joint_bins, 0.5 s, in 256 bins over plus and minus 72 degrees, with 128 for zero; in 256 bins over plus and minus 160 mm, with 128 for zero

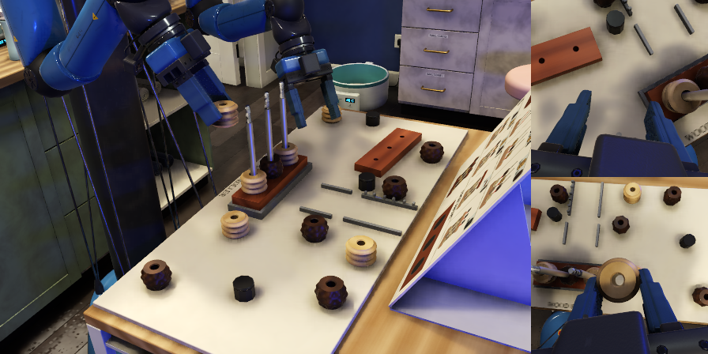R joints -8 1 130 9 -97 -19, 499 -125 214, 51 22 -83, 48 -87 7, 43. L joints -8 -10 119 6 -77 -14, 473 135 99, 51 -18 -84, -38 -92 -4, 62. Torso joints 780. Base. Camera 1149 -620 559, -64 58 -50, 70 71 -7

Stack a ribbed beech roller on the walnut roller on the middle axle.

95 129 133 106 129 176 91 142 151 100 119 135 145 168 128 128 128 128
